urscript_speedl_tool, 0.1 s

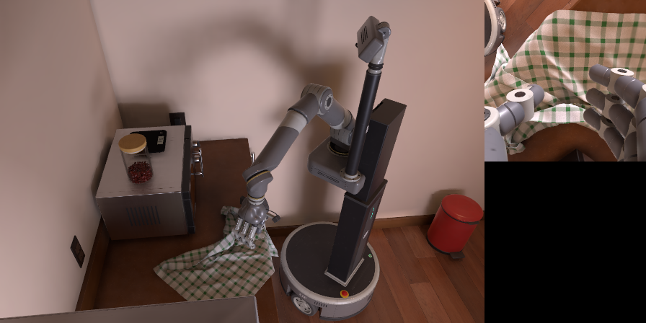R 25 1096 889, -6 100 -7, -63 -9 -77, 50, tips 0 -38 176, 30 36 178, 0 36 178, -30 36 178. Camera 2166, -1 64 77, 100 1 0

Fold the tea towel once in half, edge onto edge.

speedl(in_tool([-0.005, 0.034, 0.016, -0.32, -0.06, 0.47]), a=5)
rq_move(164)
set_thumb([0.000, 0.000, 0.000])
set_index([0.000, 0.000, 0.000])
set_middle([0.000, 0.000, 0.000])
set_ring([0.000, 0.000, 0.000])
